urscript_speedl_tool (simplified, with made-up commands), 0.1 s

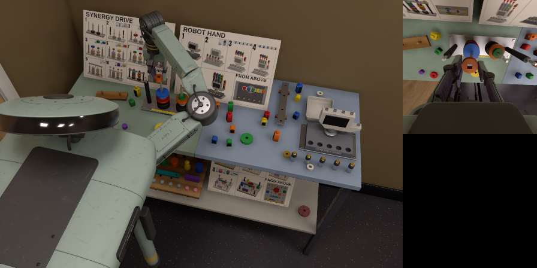R -173 989 1066, 0 100 0, 98 0 -20, 32. Base. Camera 1175, 0 79 61, 100 0 0

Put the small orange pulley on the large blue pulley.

speedl(in_tool([0.006, 0.013, -0.002, 0.00, 0.00, 0.00]), a=5)
rq_move(254)
set_base([0.000, 0.000, 0.00])
